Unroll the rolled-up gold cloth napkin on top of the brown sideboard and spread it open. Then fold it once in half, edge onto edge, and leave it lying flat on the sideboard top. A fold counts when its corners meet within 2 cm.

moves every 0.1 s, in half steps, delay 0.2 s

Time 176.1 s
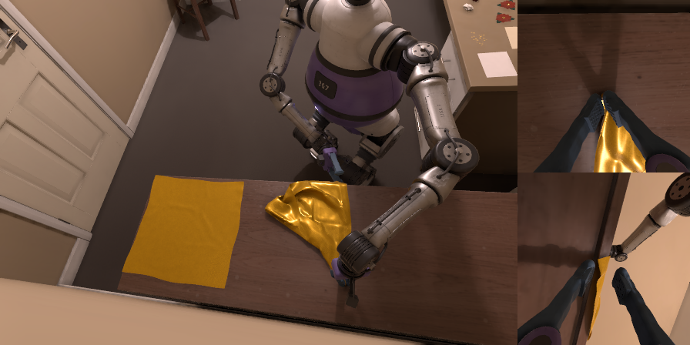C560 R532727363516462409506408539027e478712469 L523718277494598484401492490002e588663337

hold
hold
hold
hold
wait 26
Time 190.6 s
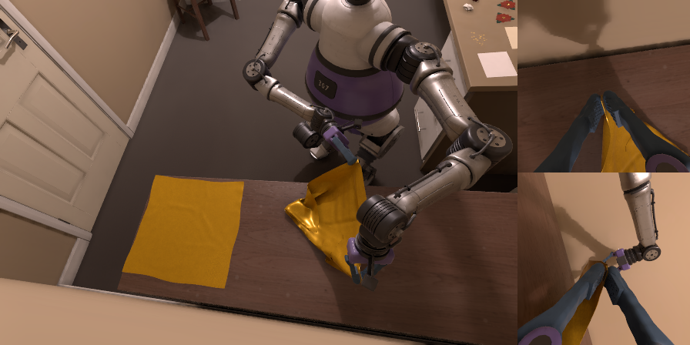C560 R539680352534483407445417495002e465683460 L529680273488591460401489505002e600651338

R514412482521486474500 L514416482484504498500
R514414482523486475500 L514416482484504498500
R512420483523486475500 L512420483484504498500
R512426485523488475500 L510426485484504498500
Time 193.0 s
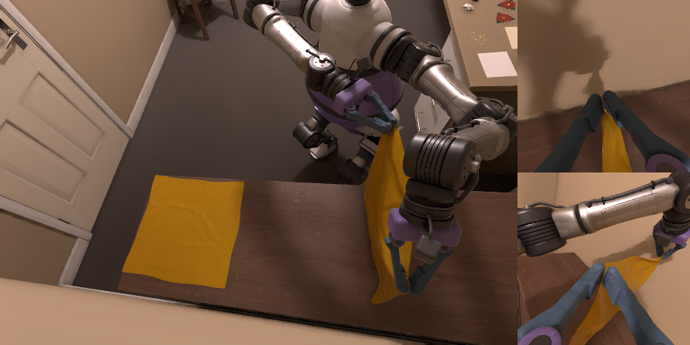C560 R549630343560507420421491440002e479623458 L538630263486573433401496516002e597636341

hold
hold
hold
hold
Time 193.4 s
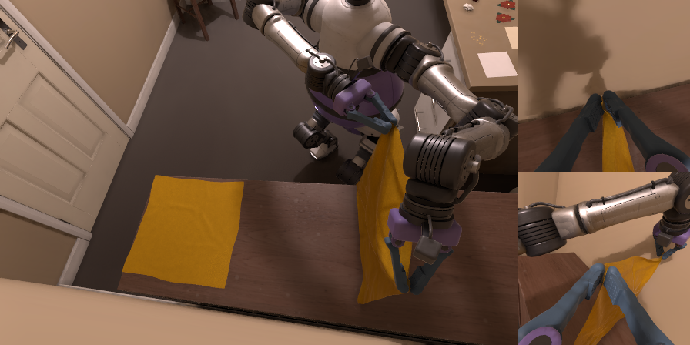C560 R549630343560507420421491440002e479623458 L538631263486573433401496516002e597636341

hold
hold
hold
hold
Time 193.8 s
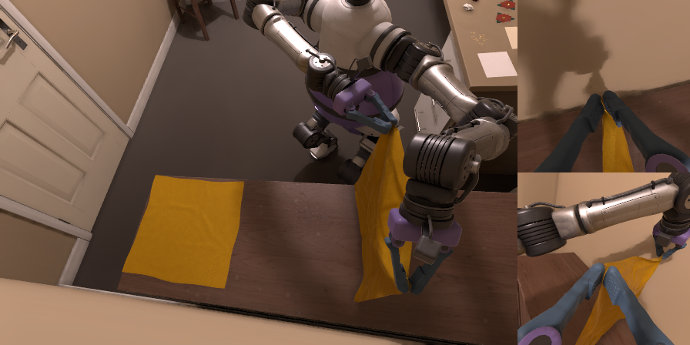C560 R549630343560507420421491440002e479623458 L538631263486573433401496516002e597636341

hold
hold
hold
hold
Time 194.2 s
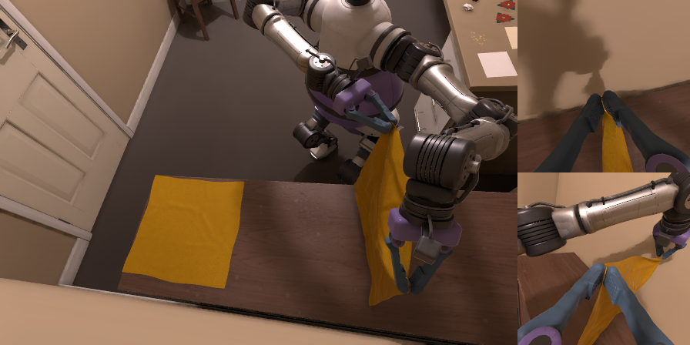C560 R549630343560507420421491440002e479623458 L538631263486573433401496516002e597636341

hold
hold
hold
hold
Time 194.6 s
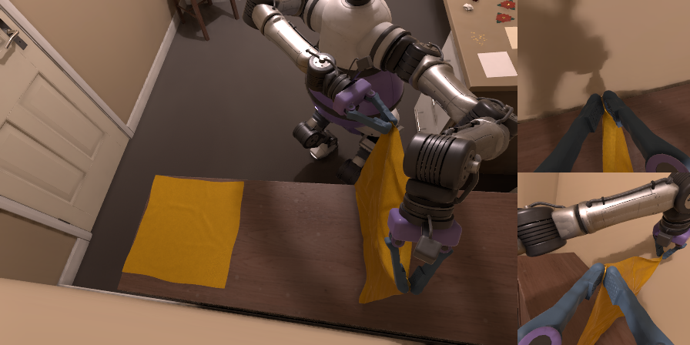C560 R549630343560507420421491440002e479623458 L538630263486573433401496516002e597636341

hold
hold
hold
hold
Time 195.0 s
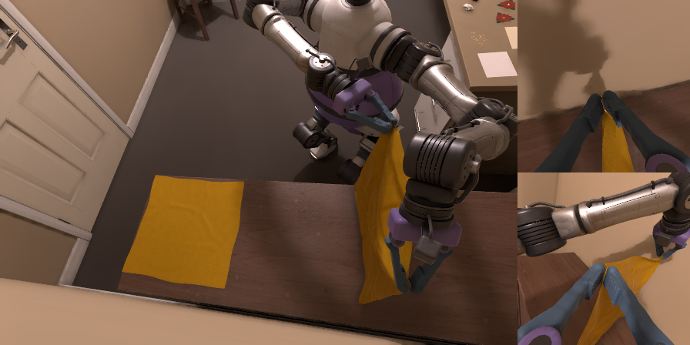C560 R549630343560507420421491440002e479623458 L538630263486573433401496516002e597636341

hold
hold
hold
hold
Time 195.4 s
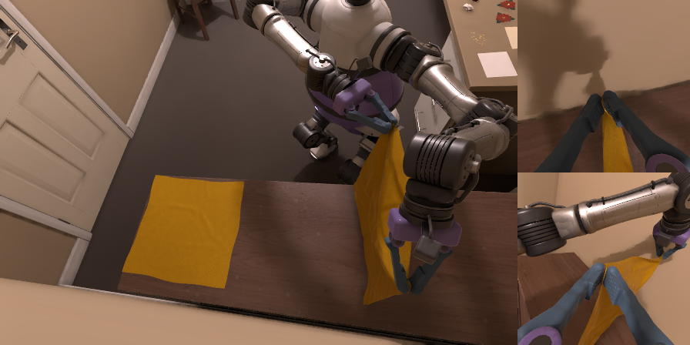C560 R549630343560507420421491440002e479623458 L538630263486573433401496516002e597636341

hold
hold
hold
hold
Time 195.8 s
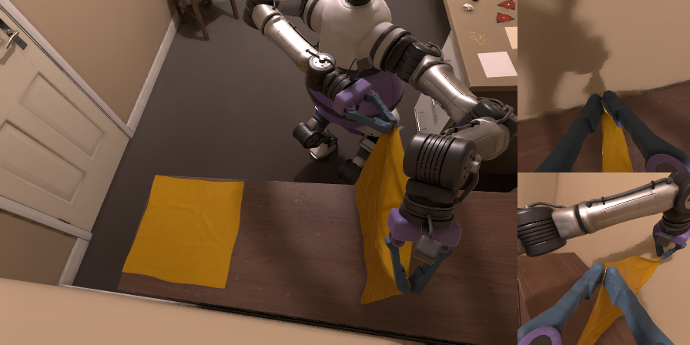C560 R549630343560507420421491440002e479623458 L538630263486573433401496516002e597636341

hold
hold
hold
hold
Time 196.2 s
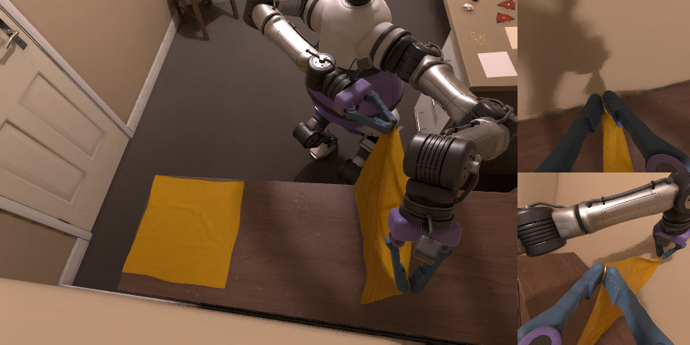C560 R549630343560507420421491440002e479623458 L538631263486573433401496516002e597636341

hold
hold
hold
hold
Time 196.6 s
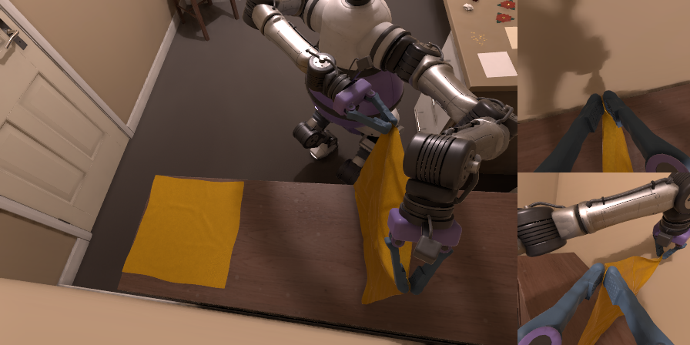C560 R549630343560507420421491440002e479623458 L538631263486573433401496516002e597636341

hold
hold
hold
hold
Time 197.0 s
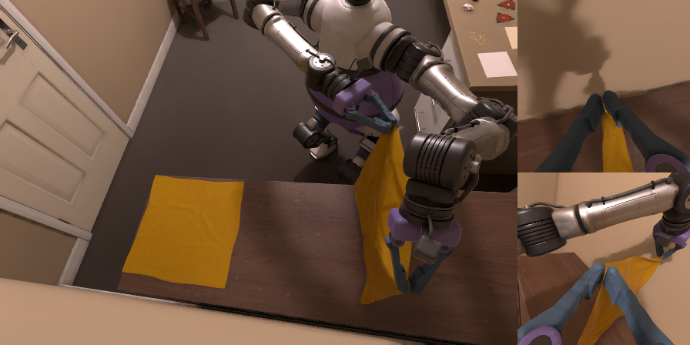C560 R549630343560507420421491440002e479623458 L538631263486573433401496516002e597636341

hold
hold
hold
hold
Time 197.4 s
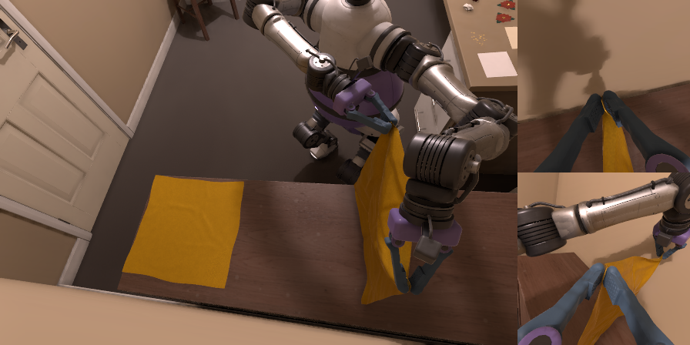C560 R549630343560507420421491440002e479623458 L538631263486573433401496516002e597636341

hold
hold
hold
hold
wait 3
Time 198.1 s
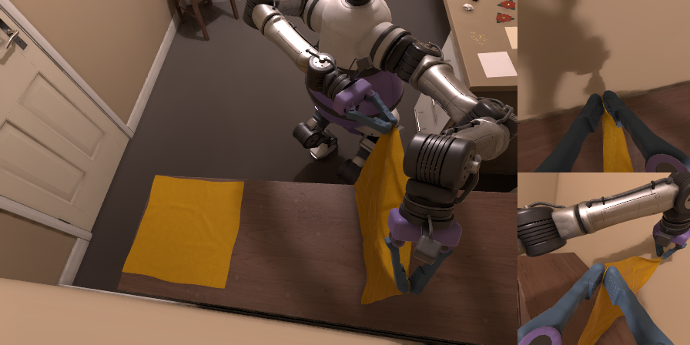C560 R549630343560507420421491440002e479623458 L538631263486573433401496516002e597636341

hold
hold
hold
hold
hold
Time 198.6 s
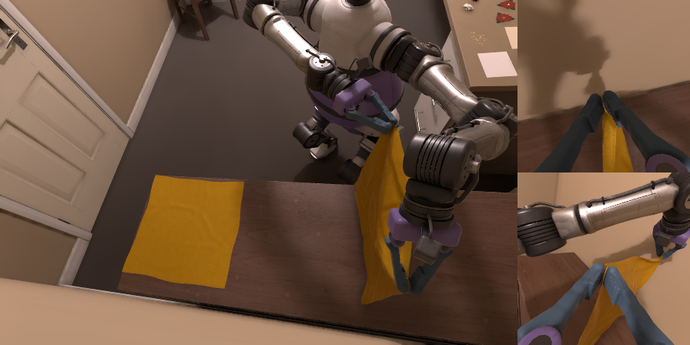C560 R549630343560507420421491440002e479623458 L538631263486573433401496516002e597636341

hold
hold
hold
hold
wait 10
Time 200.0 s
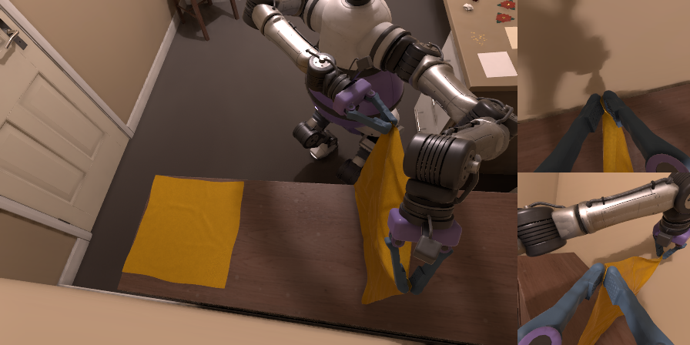C560 R549630343560507420421491440002e479623458 L538631263486573433401496516002e597636341

hold
hold
hold
hold
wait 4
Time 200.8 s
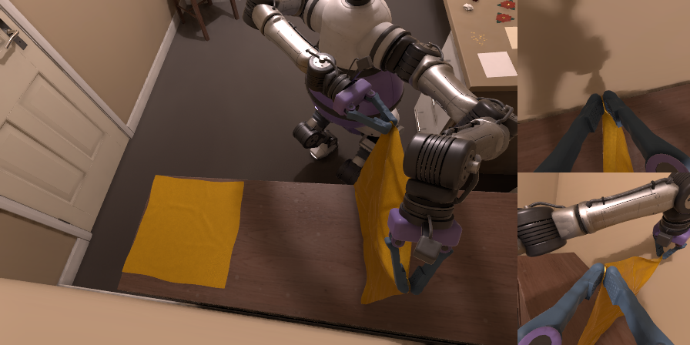C560 R549630343560507420421491440002e479623458 L538631263486573433401496516002e597636341

hold
hold
hold
hold
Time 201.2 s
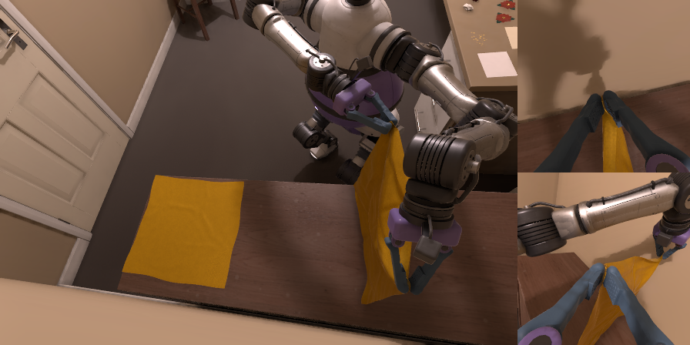C560 R549630343560507420421491440001e479623458 L538631263486573433401496516002e597636341

hold
hold
hold
hold
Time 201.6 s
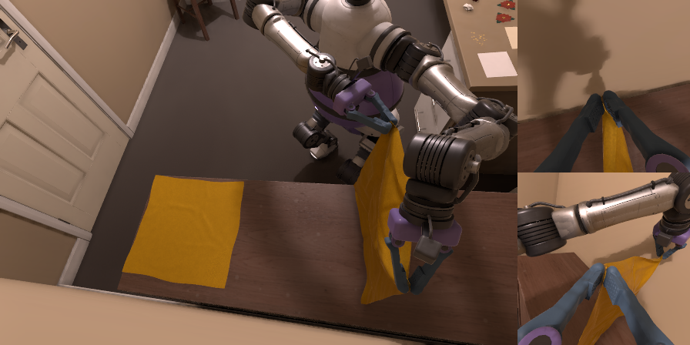C560 R549630343560507420421491440002e479623458 L538631263486573433401496516002e597636341

hold
hold
hold
hold
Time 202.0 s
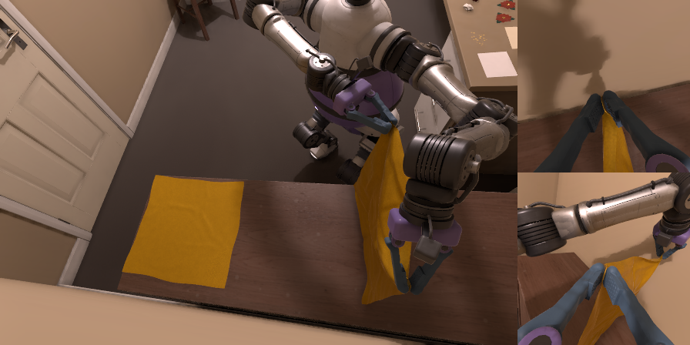C560 R549630343560507420421491440002e479623458 L538631263486573433401496516002e597636341

hold
hold
hold
hold
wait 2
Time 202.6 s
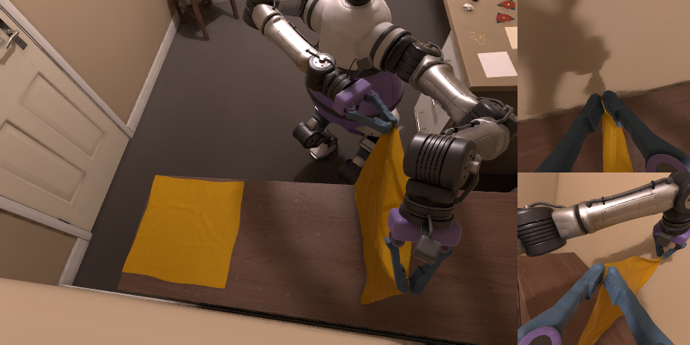C560 R549630343560507420421491440001e479623458 L538630263486573433401496516002e597636341

hold
hold
hold
hold
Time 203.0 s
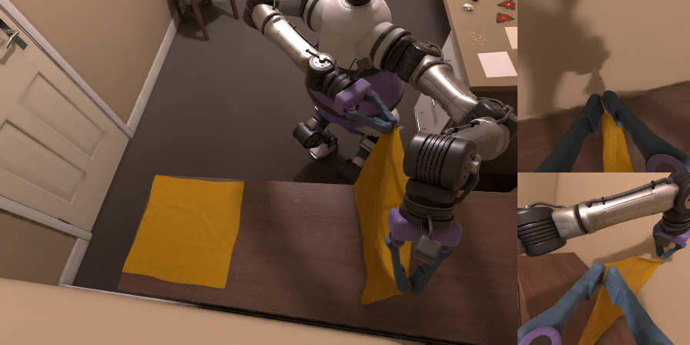C560 R549630343560507420421491440002e479623458 L538631263486573433401496516002e597636341

hold
hold
hold
hold
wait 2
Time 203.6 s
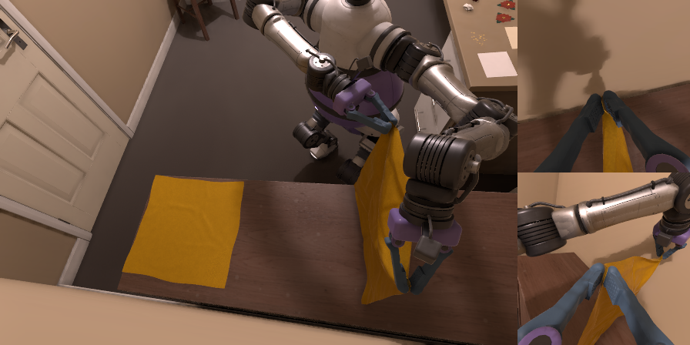C560 R549630343560507420421491440001e479623458 L538631263486573433401496516002e597636341

hold
hold
hold
hold
hold
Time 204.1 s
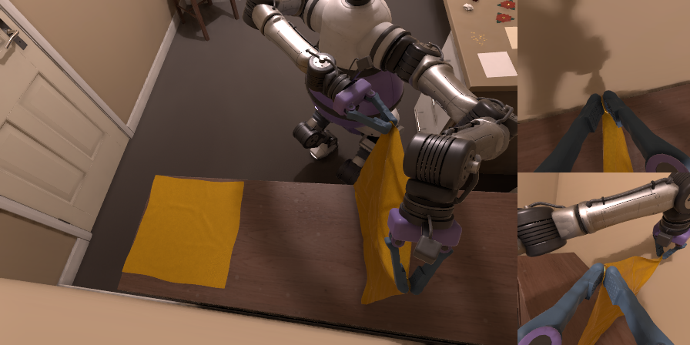C560 R549630343560507420421491440002e479623458 L538631263486573433401496516002e597636341

hold
hold
hold
hold
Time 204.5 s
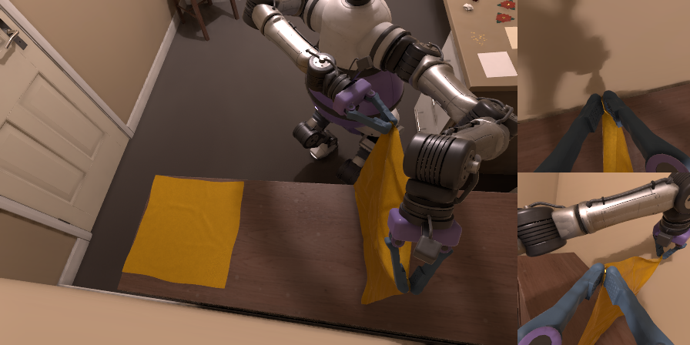C560 R549630343560507420421491440002e479623458 L538631263486573433401496516002e597636341

hold
hold
hold
hold
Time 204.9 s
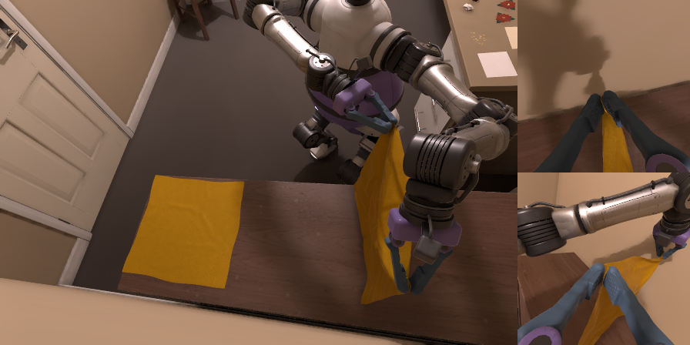C560 R549630343560507420421491440002e479623458 L538631263486573433401496516002e597636341

hold
hold
hold
hold
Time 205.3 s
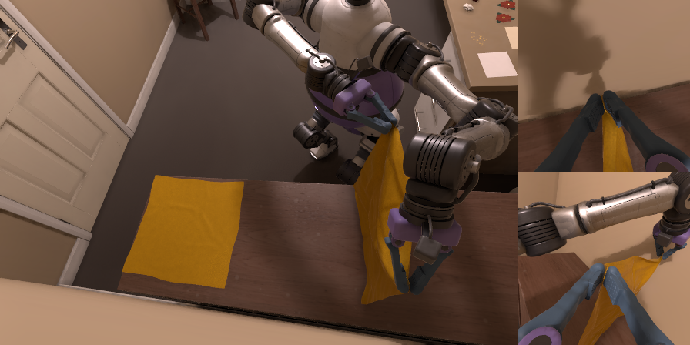C560 R549630343560507420421491440001e479623458 L538630263486573433401496516002e597636341

hold
hold
hold
hold
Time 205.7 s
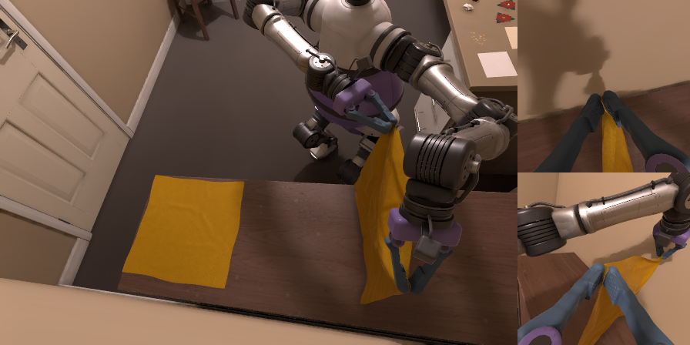C560 R549630343560507420421491440002e479623458 L538631263486573433401496516002e597636341

hold
hold
hold
hold
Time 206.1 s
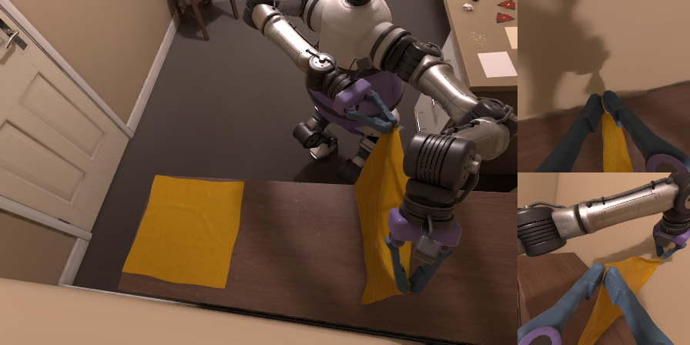C560 R549630343560507420421491440002e479623458 L538631263486573433401496516002e597636341

hold
hold
hold
hold
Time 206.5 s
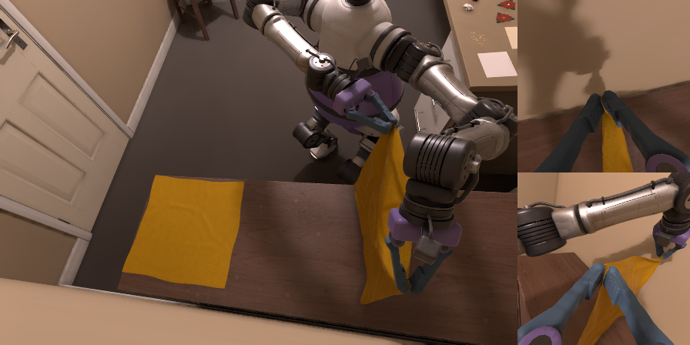C560 R549630343560507420421491440002e479623458 L538631263486573433401496516002e597636341

hold
hold
hold
hold
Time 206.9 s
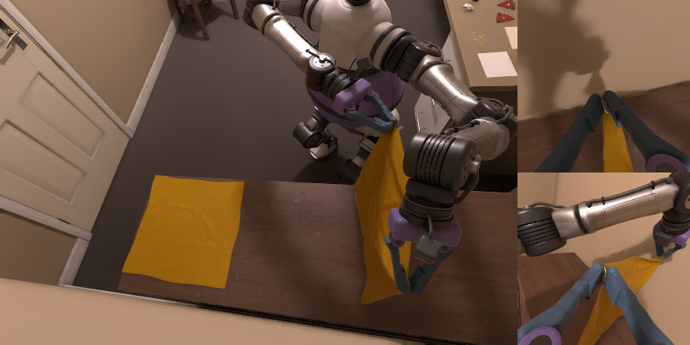C560 R549630343560507420421491440002e479623458 L538631263486573433401496516002e597636341

hold
hold
hold
hold
